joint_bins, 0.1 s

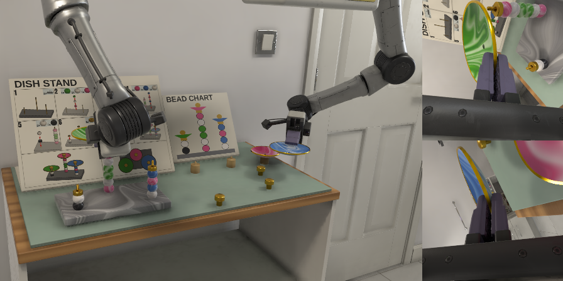R joints 5 37 -65 95 92 -68 -19, 122 -94 916, -64 63 -44, 31 -30 -90, 4. L joints -1 77 -122 98 -85 -96 72, -2 519 1019, 89 0 -46, -46 0 -89, 4. Torso joints 775. Base. Camera -898 745 1304, 84 -46 -29, -46 -88 5

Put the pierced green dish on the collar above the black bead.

128 128 128 127 128 128 128 0 120 118 134 107 132 128 139 0 129 128 128 128
